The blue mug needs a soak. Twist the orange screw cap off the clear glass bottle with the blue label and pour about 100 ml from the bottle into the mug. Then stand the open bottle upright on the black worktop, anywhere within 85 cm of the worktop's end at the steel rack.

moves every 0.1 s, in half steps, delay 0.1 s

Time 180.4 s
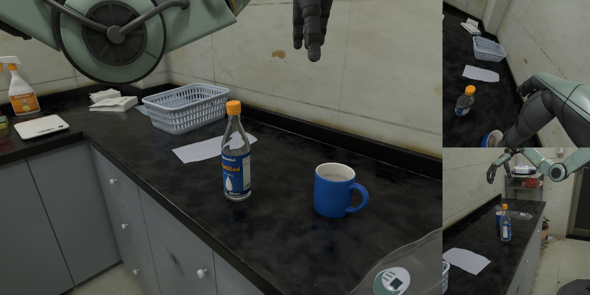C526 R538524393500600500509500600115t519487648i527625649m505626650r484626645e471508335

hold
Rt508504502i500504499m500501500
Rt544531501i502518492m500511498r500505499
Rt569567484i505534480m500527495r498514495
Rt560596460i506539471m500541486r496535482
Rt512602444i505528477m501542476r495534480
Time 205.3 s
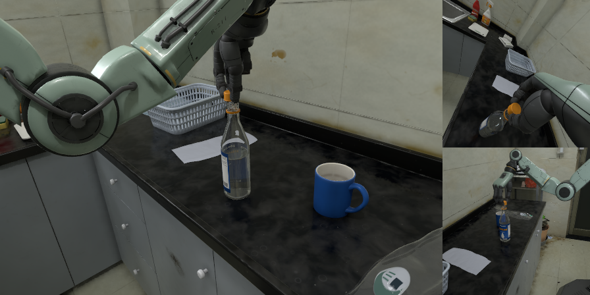C526 R503546407500600499475501597022t518539648i531579649m507579650r486551567e451529339

hold
hold
hold
R496494503500504500500
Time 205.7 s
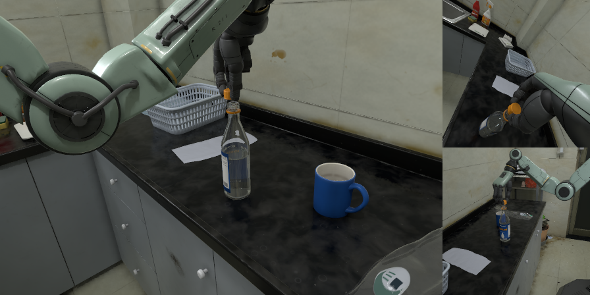C526 R503546407499600499475501597022t518539648i531579649m507579650r486551567e452529339

R492486507500514500500
R486480516500530500500
R478480523501546498500
R470484530501564498500
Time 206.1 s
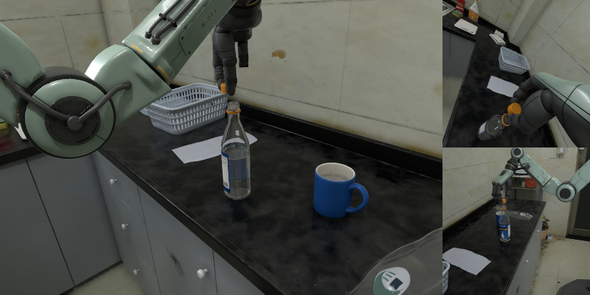C526 R501543410499600499492501600022t518539648i531579649m507579650r486551567e450530340

R467488538500576500500
R466490539500578500500
R465492541501580498500
R465494541499580497500
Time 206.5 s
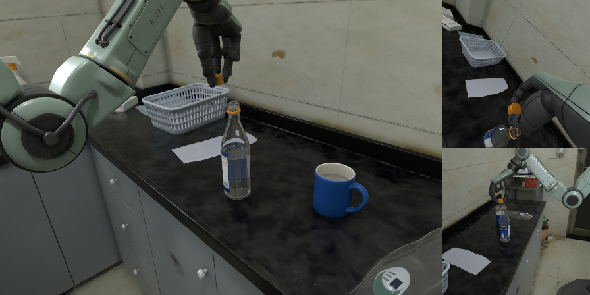C526 R494540418499600500547501588022t518539648i531579649m507579650r486551567e438536342

R464494538498580499500
R463492540498580499500
R461492546498580499500
R459490549499574497500
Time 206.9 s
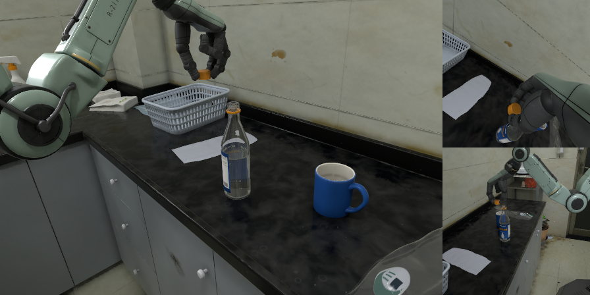C526 R486538426499600500589501545022t518539648i531579649m507579650r486551567e427536351

R457488548499558497500
R462486544498538499500
R471488533497520501500
R481492522
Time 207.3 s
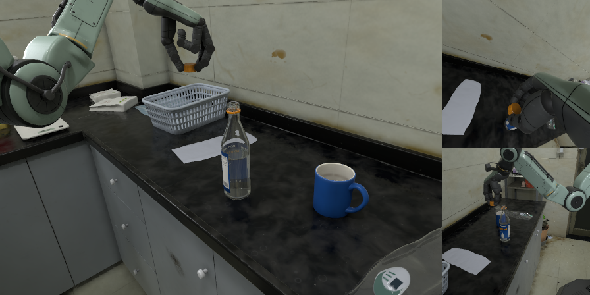C526 R477535437500600500600500507022t518539648i531579649m507579650r486551567e421528366

R491496509500502500500
R497500501500500500500
R500500500t504526490m501488495
hold
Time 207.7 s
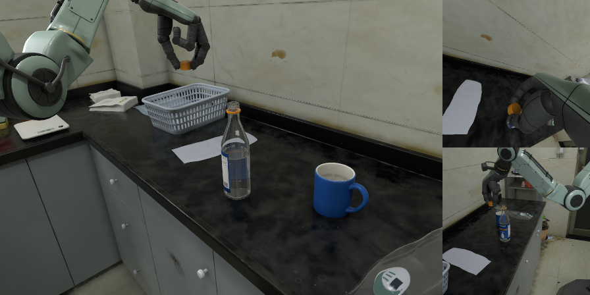C526 R476535438500600500600500506022t518539648i531579649m507579650r486551567e421528367

R500502500
R500506500e500506500
R500514500e500514500
R500524500e500524500
